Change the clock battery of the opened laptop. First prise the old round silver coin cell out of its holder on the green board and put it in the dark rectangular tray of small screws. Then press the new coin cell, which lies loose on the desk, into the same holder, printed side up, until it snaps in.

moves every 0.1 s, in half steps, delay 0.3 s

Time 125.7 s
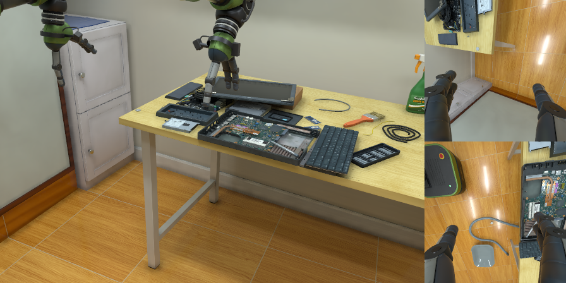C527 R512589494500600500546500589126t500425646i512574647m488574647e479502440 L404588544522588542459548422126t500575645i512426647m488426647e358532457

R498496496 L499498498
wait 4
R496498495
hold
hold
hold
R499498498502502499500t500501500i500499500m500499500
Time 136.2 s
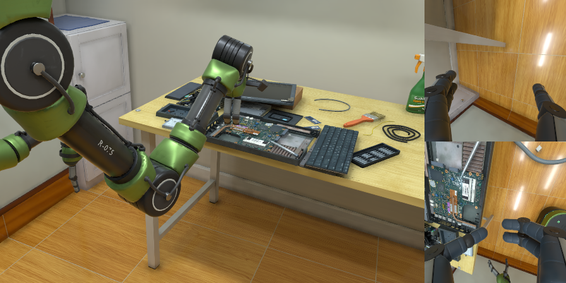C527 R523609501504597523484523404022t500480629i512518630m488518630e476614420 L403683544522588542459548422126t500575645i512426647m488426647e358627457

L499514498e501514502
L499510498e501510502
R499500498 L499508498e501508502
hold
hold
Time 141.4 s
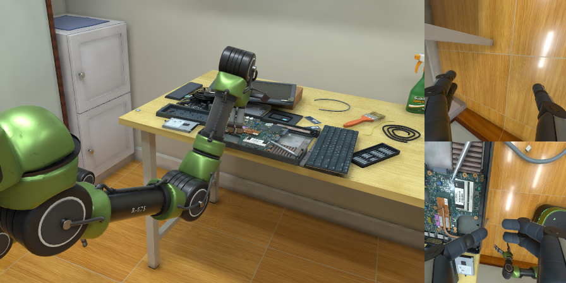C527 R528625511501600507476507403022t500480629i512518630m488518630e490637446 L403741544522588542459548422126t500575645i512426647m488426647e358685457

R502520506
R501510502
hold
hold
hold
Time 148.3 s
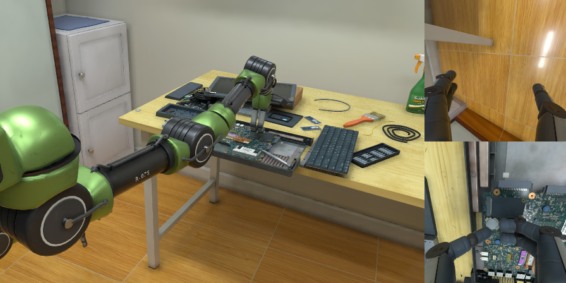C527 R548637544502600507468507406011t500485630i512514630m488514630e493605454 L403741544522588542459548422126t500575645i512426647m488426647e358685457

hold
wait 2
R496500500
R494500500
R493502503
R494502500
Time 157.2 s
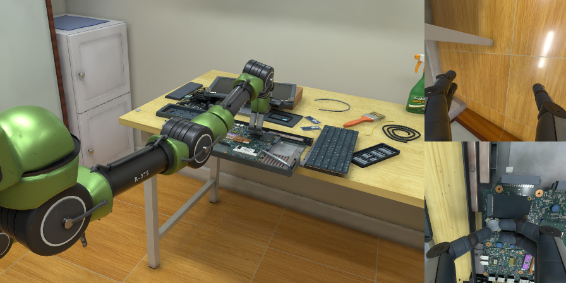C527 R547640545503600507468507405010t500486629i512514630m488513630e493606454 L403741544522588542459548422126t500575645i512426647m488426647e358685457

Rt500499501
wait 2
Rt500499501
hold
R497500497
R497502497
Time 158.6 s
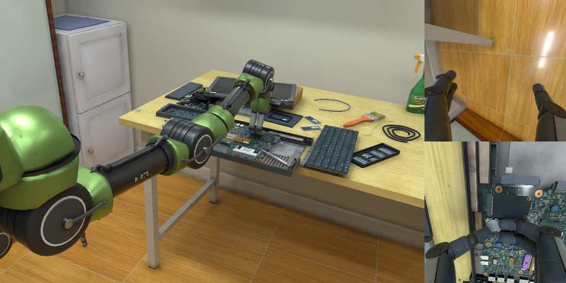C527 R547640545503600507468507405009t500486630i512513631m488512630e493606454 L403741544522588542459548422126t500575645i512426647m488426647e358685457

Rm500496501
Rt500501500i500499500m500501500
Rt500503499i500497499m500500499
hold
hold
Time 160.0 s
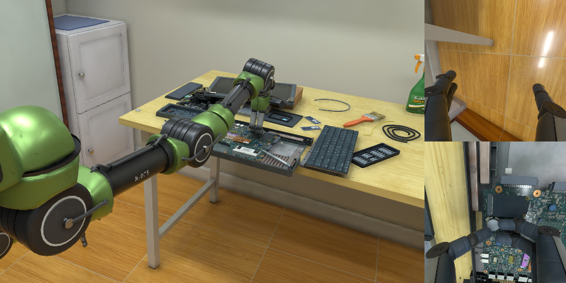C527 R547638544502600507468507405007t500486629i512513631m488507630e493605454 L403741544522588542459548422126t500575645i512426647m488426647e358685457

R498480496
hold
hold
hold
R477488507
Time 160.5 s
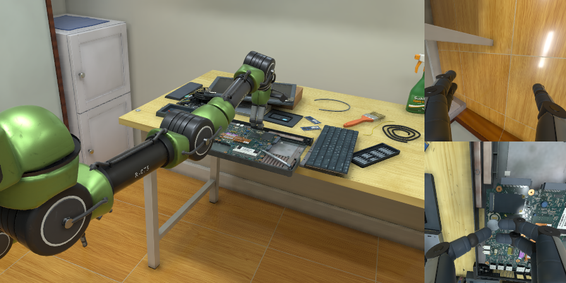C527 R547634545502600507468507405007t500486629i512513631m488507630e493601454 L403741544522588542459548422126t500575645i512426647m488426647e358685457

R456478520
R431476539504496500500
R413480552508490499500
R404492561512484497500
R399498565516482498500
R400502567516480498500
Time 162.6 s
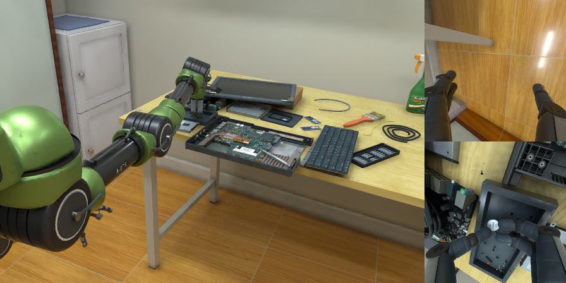C527 R495640581501595530497530405007t500486629i512513631m488507630e469607466 L403742544522588542459548422126t500575645i512426647m488426647e358685457

hold
hold
hold
hold
Rt500501499i500498499
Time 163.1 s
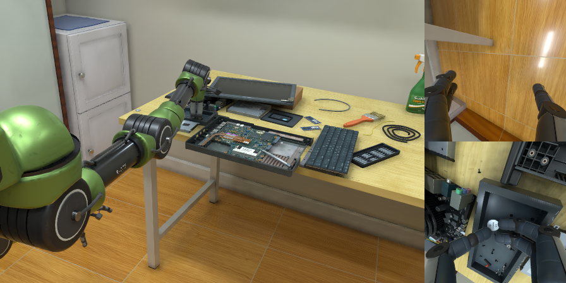C527 R495641581501595530497530405006t500486629i512513631m488506629e469608466 L403741544522588542459548422126t500575645i512426647m488426647e358685457

Rt500499500i500499500
Rt500498500i500502500m500502500
Rt500497500i500503500m500503500
Rt500499500
Ri500501500
R499494498t500501500m500503501
R500482500
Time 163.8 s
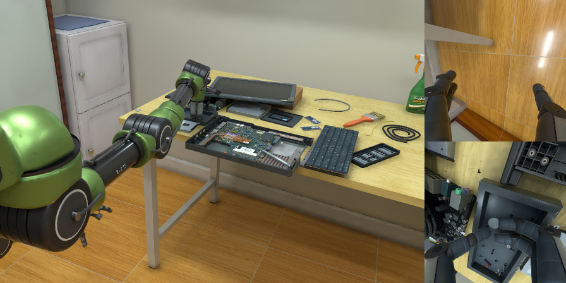C527 R495641581501595530497530405009t500484629i512514631m488506628e469608466 L403741544522588542459548422126t500575645i512426647m488426647e358685457

R500478500m500503502
R499480498m500506501
Rm500505501
R500496496m500504501
Rm500502501
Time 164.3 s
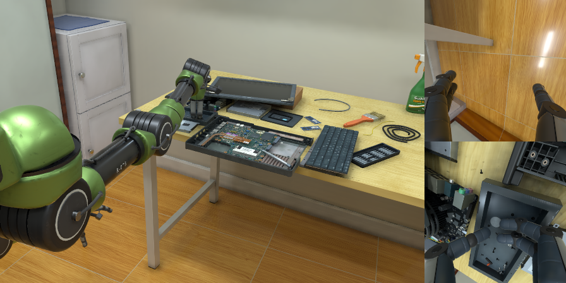C527 R495639581501595530497530405011t500484629i512515631m488509629e469605466 L403742544522588542459548422126t500575645i512426647m488426647e358685457

hold
hold
Rm500501500
Rt500499501
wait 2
R494474496
R483454496500498500500
R450448494497492499500
R415464491493486499500
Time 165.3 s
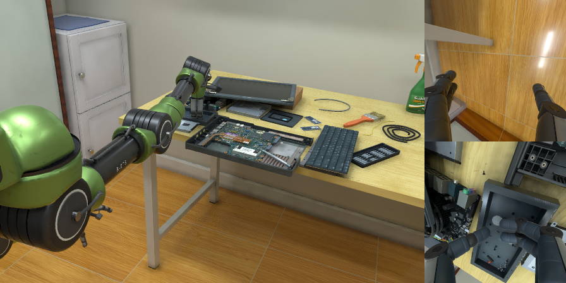C527 R495638581501595530497530405014t500484630i512515631m488515630e469605466 L403741544522588542459548422126t500575645i512426647m488426647e358685457

R387482487488482498500
R378492487487480499500
R376496486487480499500
R375498484487480499500
R375498484487478499500
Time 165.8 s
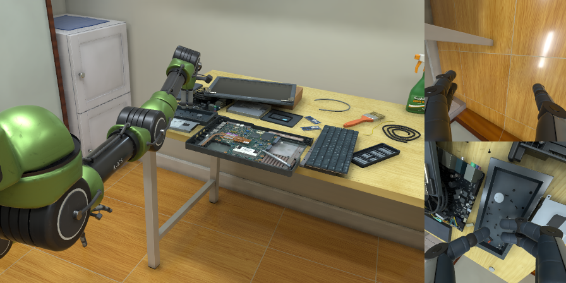C527 R481631581499596526505526404014t500484630i512515631m488515630e461605468 L403742544522588542459548422126t500575645i512426647m488426647e358685457

R379500484488480498500
R397508490491484499500
R417518497494488500500
R443524504
R464526506498496501500
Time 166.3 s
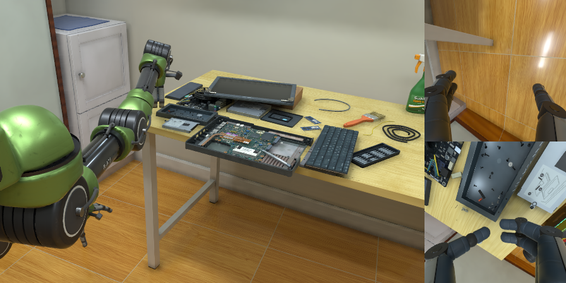C527 R455631578497598517520517403014t500484630i512515631m488515630e450606470 L403742544522588542459548422126t500575645i512426647m488426647e358685457

R478520505
R488514503
R493506499
R497504497
hold
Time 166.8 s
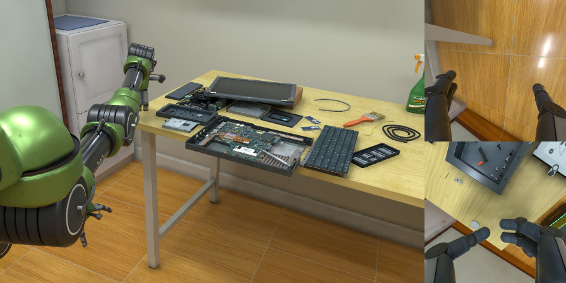C527 R445636579496599514524515404014t500484630i512515631m488515630e446603470 L403742544522588542459548422126t500575645i512426647m488426647e358685457

hold
hold
Rt500495502
hold
Rt500495502
Rt500495502
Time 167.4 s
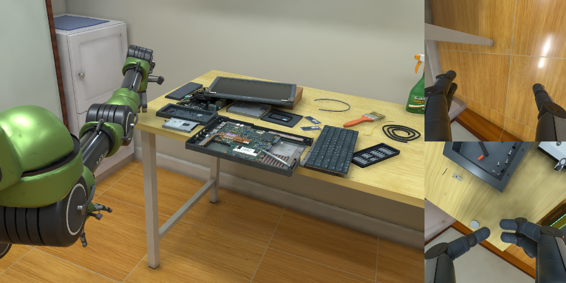C527 R444637580496599514524515404014t500484630i512515631m488515630e445604470 L403742544522588542459548422126t500575645i512426647m488426647e358685457

Rt500494502
Rt500495502
Rt500496502
Rt500497502
Rt500497502
hold
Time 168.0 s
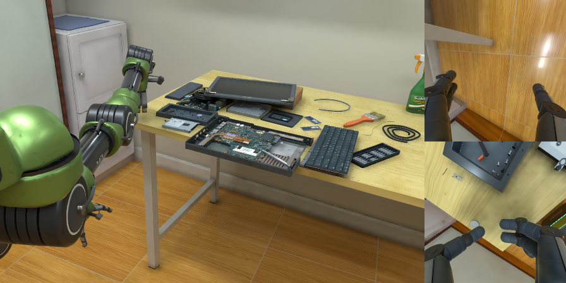C527 R444637580496599514524515404024t500474634i512515631m488515630e445604470 L403742544522588542459548422126t500575645i512426647m488426647e358685457

Rt500497501
Rt500497501
Rt500498501
Rt500498501
R497498499497500499500t500498501
R494502500496500500500t500498501
R492502497495500498500t500498501e494412502
R494502491t500499501e497438499
R496500491497500499500t500499501e499468498 Le501498502
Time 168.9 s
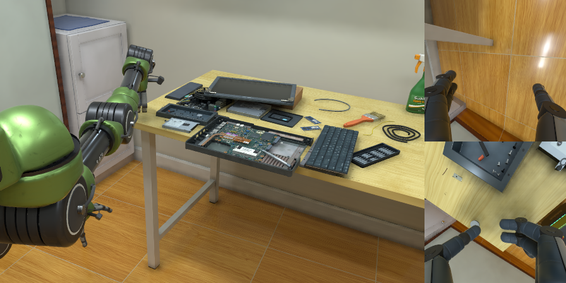C527 R443637580497599513524514404031t500467637i512515631m488515630e445599471 L403742544522588542459548422126t500575645i512426647m488426647e358685457

Rt500499501
R500496496t500498501
Rt500498501
Rt500499501
Rt500498501
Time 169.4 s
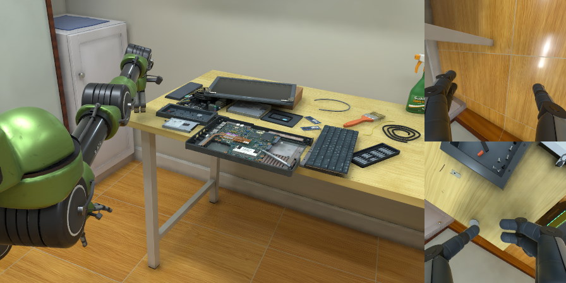C527 R443638580497599511524511404033t500465639i512515631m488515630e444590470 L403741544522588542459548422126t500575645i512426647m488426647e358686457

Rt500498501
Rt500498501
Rt500498501
Rt500498501
Rt500498501
Rt500498501
Rt500498501
Rt500498501
Rt500498501
Rt500498501
Rt500497501
hold
Rt500497501
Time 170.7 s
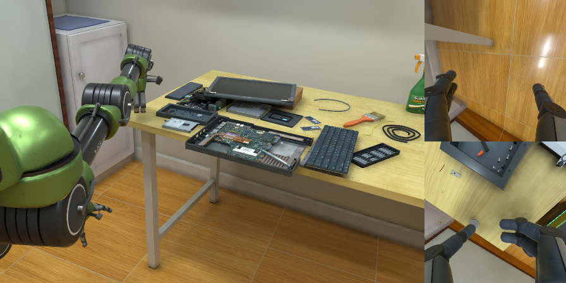C527 R443638580497599511524511404043t500455643i512515631m488515630e444590470 L403742544522588542459548422126t500575645i512426647m488426647e358685457

Rt500497501
hold
R501498493t500497500e504512500
Rt500497500e500518500
hold
Rt500498501
Rt500498501
hold
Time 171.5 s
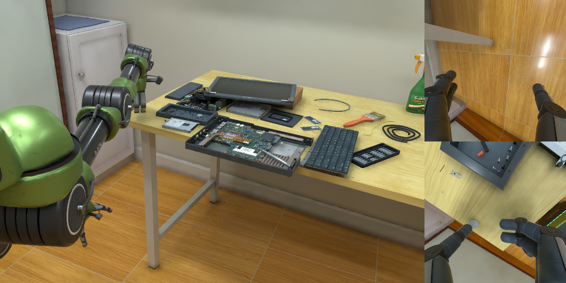C527 R443638580497599511524511404047t500451644i512515631m488515630e445592470 L403741544522588542459548422126t500575645i512426647m488426647e358685457

Rt500497500
Rt500497500
R499500492503498501500
R498502486t500498500
R499508481
R500508485
R500508489
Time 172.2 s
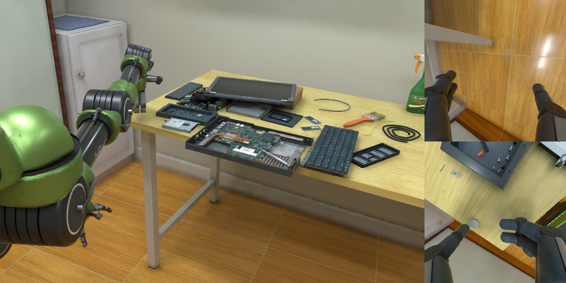C527 R443638580497599512524512404052t500446645i512515631m488515630e445594471 L403741544522588542459548422126t500575645i512426647m488426647e358685457

R500508494
R500508496
R500506496
R500504496
R500504496
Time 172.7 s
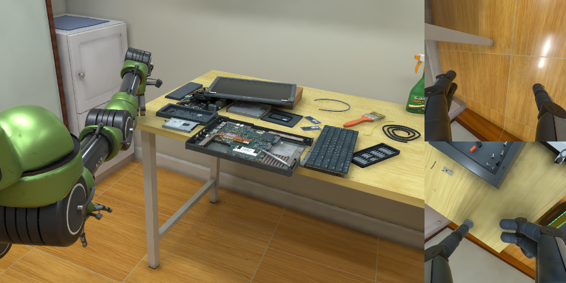C527 R442640578497599512525512404053t500445645i512515631m488515630e445607470 L403742544522588542459548422126t500575645i512426647m488426647e358685457

R501504497
R501504497
R500504496t500499501
R500506496t500500501
R500498496500500500500t500501501
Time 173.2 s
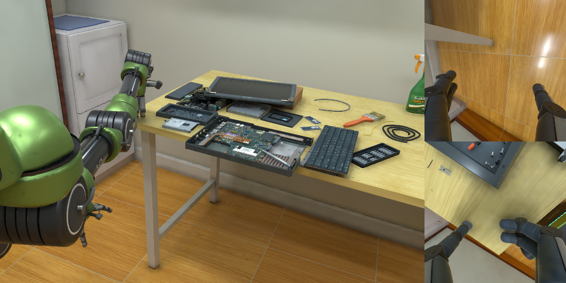C527 R442641578497599512525513404053t500445645i512515631m488515630e445608470 L403741544522588542459548422126t500575645i512426647m488426647e358685457

Rt500501501
hold
Rt500501500
Rt500500499
Rt500498499
R500500494t500498499
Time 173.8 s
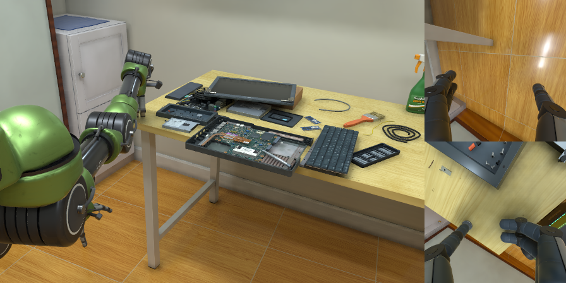C527 R442641578497599513525513404053t500445646i512515631m488515630e445609470 L403742544522588542459548422126t500575645i512426647m488426647e358685457

R501500487t500499499
R502500478
R504498466t500502500
R503498460t500503501
R504498457
R504500457t500502501
R504500457t500501501
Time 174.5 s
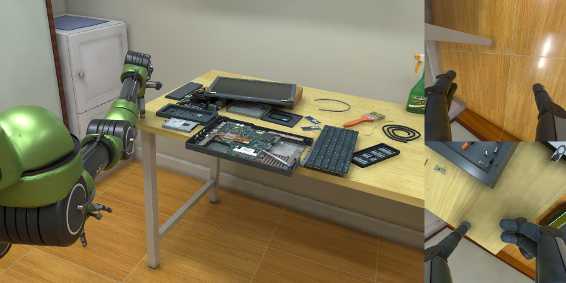C527 R443641574497599513525513404054t500444645i512515631m488515630e445618468 L403742544522588542459548422126t500575645i512426647m488426647e358685457

R503500460
R503500464
R503500471
R503500480t500501500
R501498487
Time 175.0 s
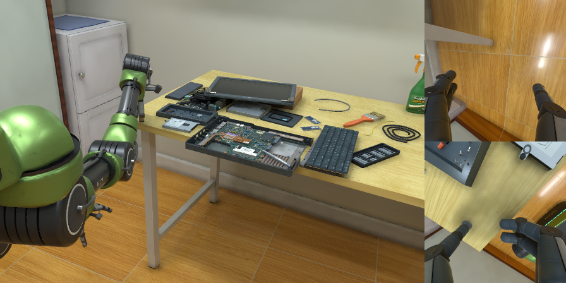C527 R443641567497599513525513404053t500445646i512515631m488515630e445627466 L403742544522588542459548422126t500575645i512426647m488426647e358685457

R501494491t500501499
R500490496
R501482497t500500499
R501478497
Rt500499500
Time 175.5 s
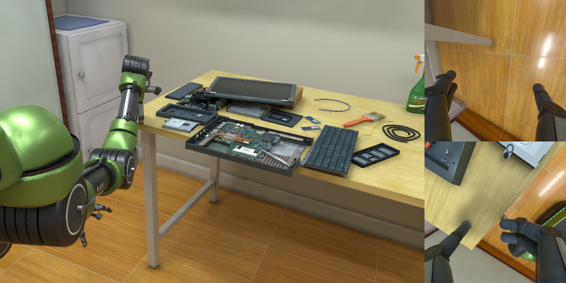C527 R443641563497599513525513404053t500445646i512515631m488515630e445631464 L403742544522588542459548422126t500575645i512426647m488426647e358685457

hold
Rt500500501
hold
hold
hold
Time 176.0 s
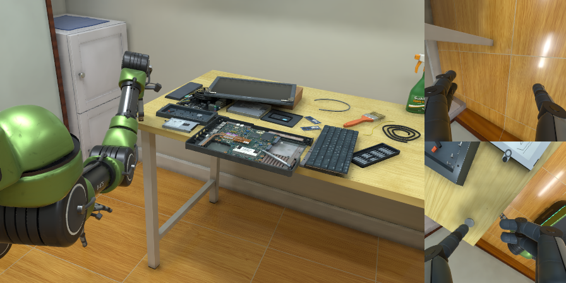C527 R444638563497599512525513404053t500444645i512515631m488515630e445629465 L403741544522588542459548422126t500575645i512426647m488426647e358685457

hold
R500498500
hold
R500498500
R500498500
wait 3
R498498505t500506500
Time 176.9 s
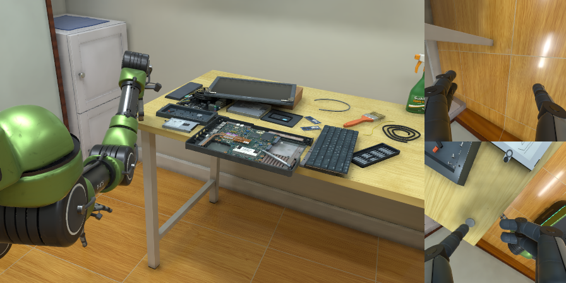C527 R443638563497599512525513404053t500445646i512515631m488515630e445629465 L403742544522588542459548422126t500575645i512426647m488426647e358685457

R494496513497500499500t500511498
R489496522t500511497
R488496529495502498500t500512490
R485496532t500513485
R486496536496502500500t500512487
R486496536496500500500t500511493
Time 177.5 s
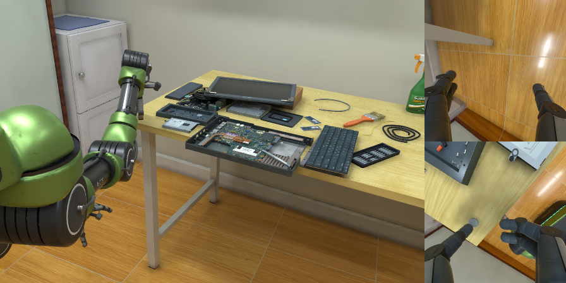C527 R443638565497599511525512404044t500454644i512515631m488515630e445626466 L403742544522588542459548422126t500575645i512426647m488426647e358685457

R488498533495500498500t500511498
R489504522t500512499
R494512511t500507500
R497514503t500501498i500498499m500498499
R500514500t500503500i500500499m500500501
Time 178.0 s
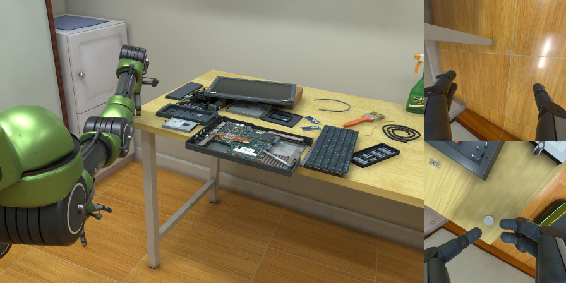C527 R440638573498600507524507403025t500472630i512515631m488515630e443609470 L403742544522588542459548422126t500575645i512426647m488426647e358685457

Rt500502500i500499500m500499500
R500506496t500504499i500498499m500498499
Rt500502501i500501501m500501500
R500500496t500501500i500501500m500500499
Rt500502499i500499500m500499500
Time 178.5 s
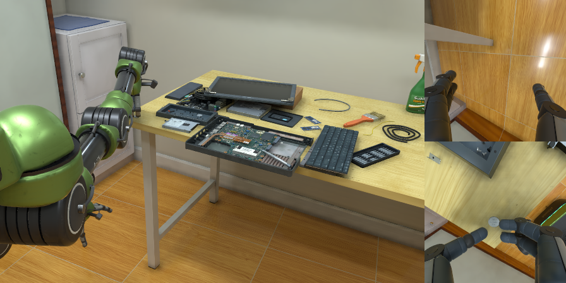C527 R439641575499600506524506403017t500480629i512514630m488514631e442606470 L403742544522588542459548422126t500575645i512426647m488426647e358685457

Rt500502500i500501500m500501500
Rm500501501
hold
hold
hold
hold
R500498496
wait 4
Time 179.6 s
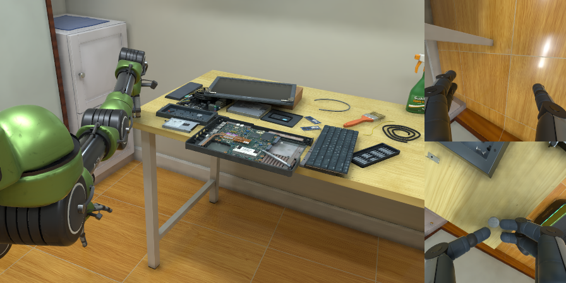C527 R439641575499600506524506403014t500484629i512515630m488515631e442607470 L403742544522588542459548422126t500575645i512426647m488426647e358685457

R502502495
R502504495
R502508495501500502500
R500506496
R500508496
hold
R500504496
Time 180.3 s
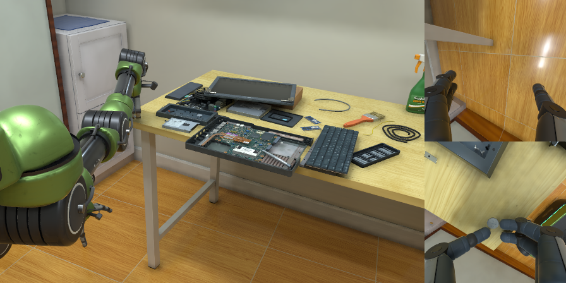C527 R439642575498600506524507403014t500484629i512515630m488515631e442608470 L403742544522588542459548422126t500575645i512426647m488426647e358685457

R501502497
R501502497
R501502497
R500502496
R500504496
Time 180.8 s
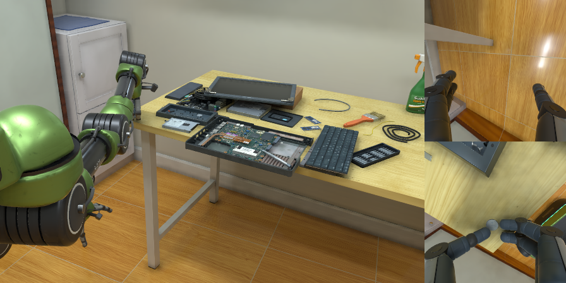C527 R439644575498600506524507403014t500484629i512515630m488515631e442609470 L403742544522588542459548422126t500575645i512426647m488426647e358685457

hold
R501498497
Ri500500501
hold
Rm500501500
hold
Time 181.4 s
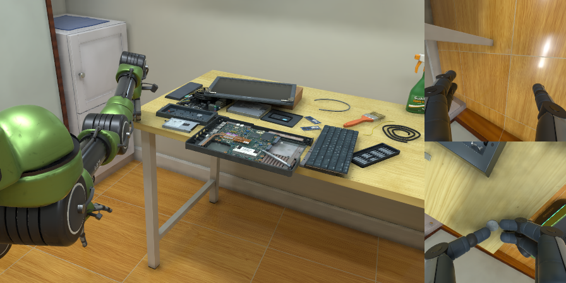C527 R439644575498600507524507403013t500484629i512515630m488514630e442610470 L403742544522588542459548422126t500575645i512426647m488426647e358685457

hold
R500498496502500499500
R498496496
hold
Ri500501500
hold
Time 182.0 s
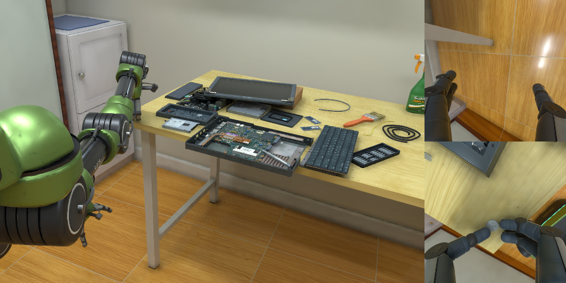C527 R439644575498600507524507403014t500484629i512514631m488515630e442610470 L403742544522588542459548422126t500575645i512426647m488426647e358685457

hold
Rt500505500i500495500m500495500
hold
Rt500505500i500495500m500495500
Rt500500499i500499499m500495500
Rt500500499m500495500
Rm500495500
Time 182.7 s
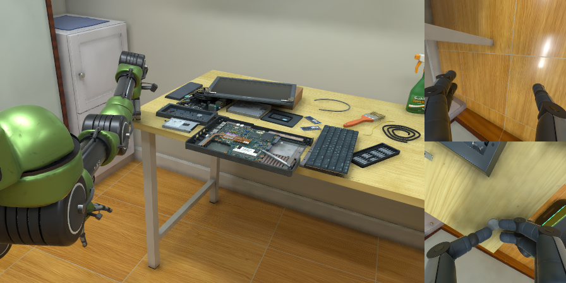C527 R439643575498600507524507403009t500487630i512513632m488512631e442610470 L403741544522588542459548422126t500575645i512426647m488426647e358685457

Rt500501499m500500499
Rt500503498i500497499m500500499
Rt500505497i500495498m500499498
Rt500506497
Rm500498499
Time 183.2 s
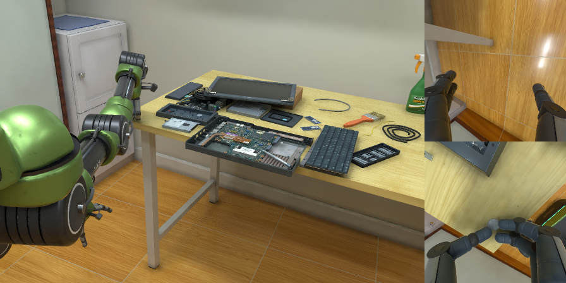C527 R439643575498600507524507403006t500487629i512513631m488507630e442610470 L403742544522588542459548422126t500575645i512426647m488426647e358685457

Ri500494497
R500496496
R500494496
R500486496
R501480497
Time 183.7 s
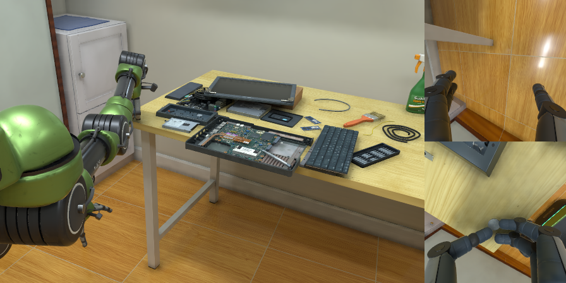C527 R439643575498600507524507403005t500487629i512514631m488505629e442610470 L403742544522588542459548422126t500575645i512426647m488426647e358685457

R501472497
R500470496
R500472496
R500478496
R501484497
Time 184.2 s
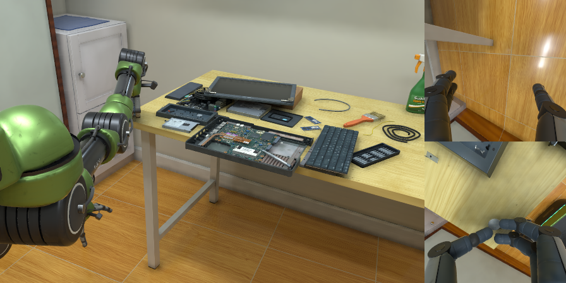C527 R439641575498600507524507403005t500488629i512514632m488505628e442608470 L403742544522588542459548422126t500575645i512426647m488426647e358685457

hold
hold
hold
R518482486t500504498i500492496
R539468478
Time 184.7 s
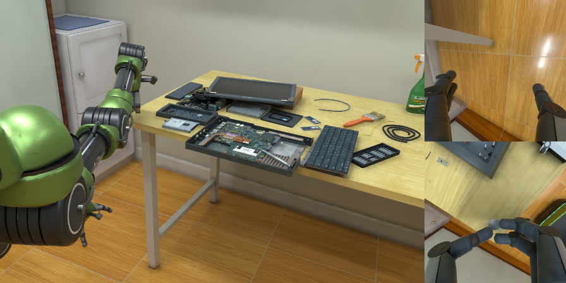C527 R439636575498600507524507403005t500488629i512514632m488505628e442605470 L403742544522588542459548422126t500575645i512426647m488426647e358685457

R572462469500506500500
R596468465500510500500
R613480465500516500500
R620490466500520500500
R625496467500522500500
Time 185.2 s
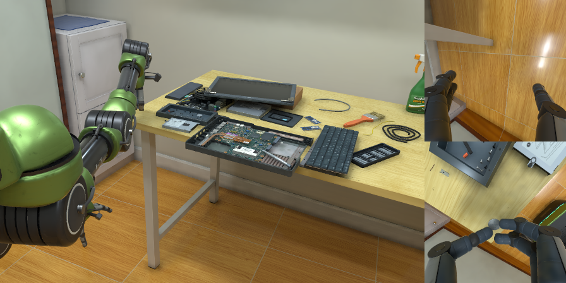C527 R444633572498600507523507403005t500488629i512514632m488505628e445608470 L403742544522588542459548422126t500575645i512426647m488426647e358685457

R625498469500522500500
R625498469500522500500
R625498469500522500500
R625498469500522500500
R624496469499522498500
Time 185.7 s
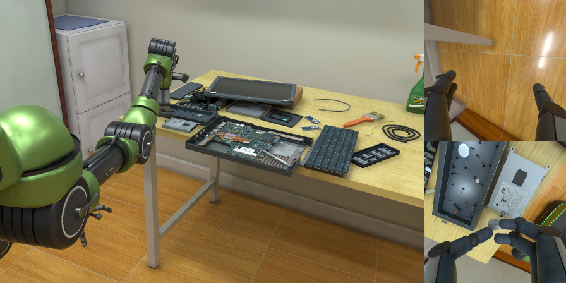C527 R469630566499600508510508401005t500488629i512514632m488505628e457615467 L403742544522588542459548422126t500575645i512426647m488426647e358685457

R624498469499522498500
R624498469500522500500
R625498469500522500500
R625498469502522499500
R625498469501522497500
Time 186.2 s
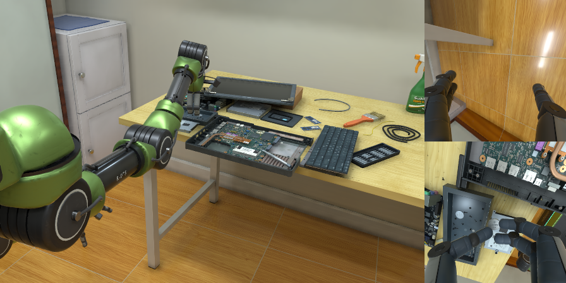C527 R499630559501600507492508401005t500488629i512514632m488505628e472614463 L403741544522588542459548422126t500575645i512426647m488426647e358685457

R624498469501522497500
R624500469500522500500
R619504469500520500500t500504499i500492495
R601516468500514500500
R579526470
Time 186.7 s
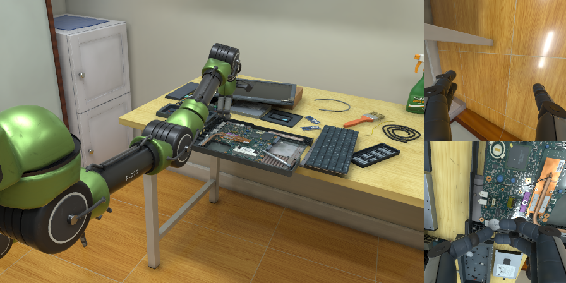C527 R525630553502600507476508403005t500488629i512514632m488505628e484607459 L403741544522588542459548422126t500575645i512426647m488426647e358685457

R554530474
R536526481
R522518485
R513512488
R506506493
